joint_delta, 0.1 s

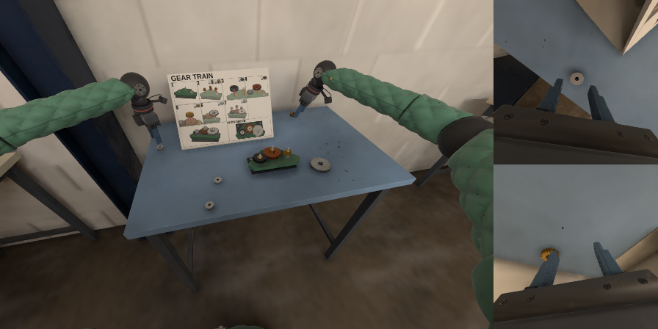R joints 84 37 -80 72 -88 76 156, 1005 -226 65, 18 29 -94, -84 54 1, 61. L joints 82 63 -79 104 86 -94 -4, 763 409 58, 0 0 -100, -71 -71 0, 44. Torso joints 587. Camera 148 5 491, 73 3 -68, 4 -100 0

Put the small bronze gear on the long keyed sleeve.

R498467507423493475496500
